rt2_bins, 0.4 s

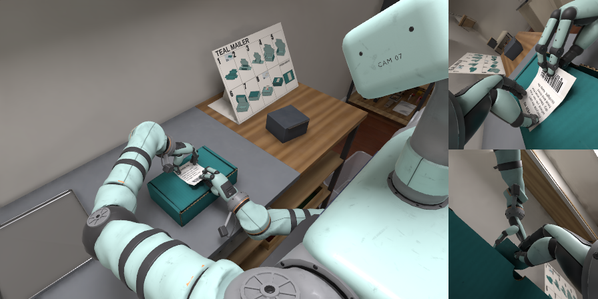R 460 -11 946, 92 -1 -39, 39 -3 92, 0, tips 13 35 104, 18 41 105, 4 42 104. L 538 -9 934, 4 -3 -100, -1 100 -3, 44, tips 13 -11 104, 17 -68 106, 4 -68 105. Base. Camera 23 332 1575, 52 -51 -68, -70 -71 0

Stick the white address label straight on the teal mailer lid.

0 128 128 128 128 128 128 255 128 128 128 128 128 128 128 128 128 128 128 126 128 128 128 113 128 128 128 128 128 128 128 128 128 128 128 128
